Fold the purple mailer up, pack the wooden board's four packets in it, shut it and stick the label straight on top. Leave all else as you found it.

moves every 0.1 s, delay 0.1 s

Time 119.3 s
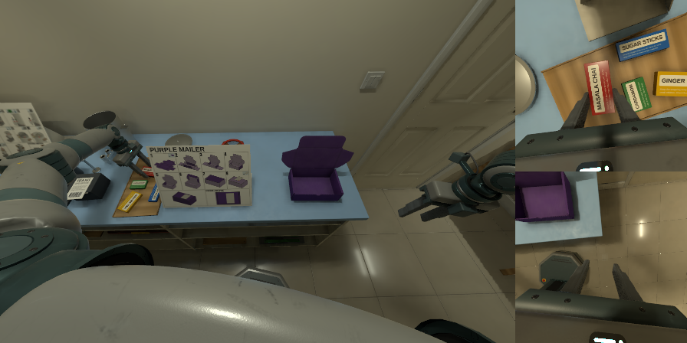C554 R625634305501600507598500479056e666564226 L354688386517598497485500401053e363586312 E512554

L499437466499488500500
L501441460498477501500
L503446457497468502500
L505451453497462502500
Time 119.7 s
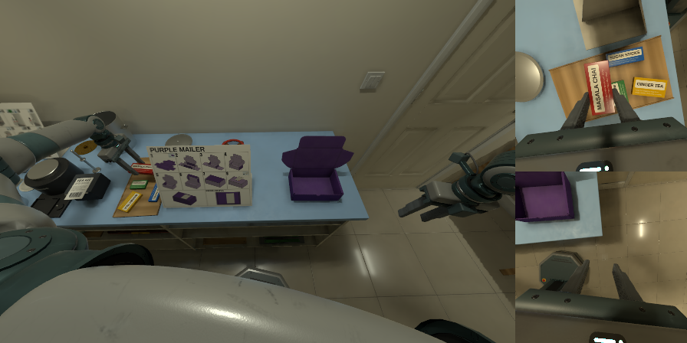C554 R625634305501600507598500479056e667564226 L353669377515599499496500400053e350570299 E512554

L505455450497459502500
L507456449496458502500
L510457449496458502500
L516458451496458502500
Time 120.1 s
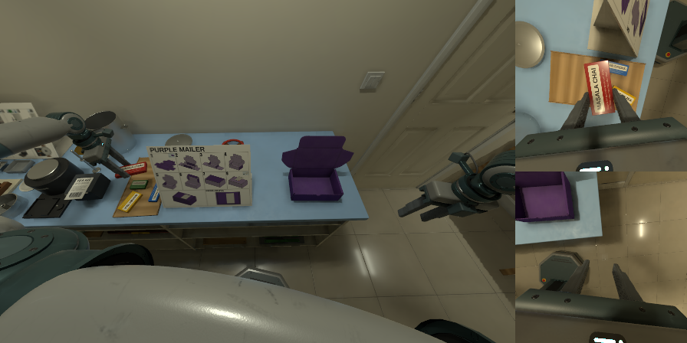C554 R625634305501600507598500479056e666564227 L355654362511599503539498408053e340555281 E512554

L524460454496458502500
L536462460496458503500e495476471
L548466466496459503500e497486481
L558472476497460503500e500500498
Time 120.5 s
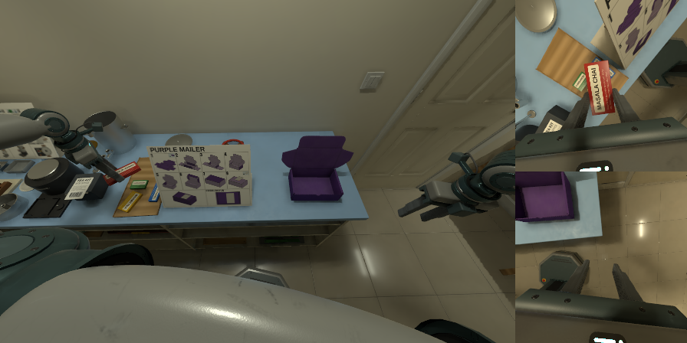C554 R625634305501600507598500479056e666564227 L361641348507600503576497436053e337543268 E512554

L565478485497461503500
L570485491497461502500
L572489494497462502500
L573492495498472501500
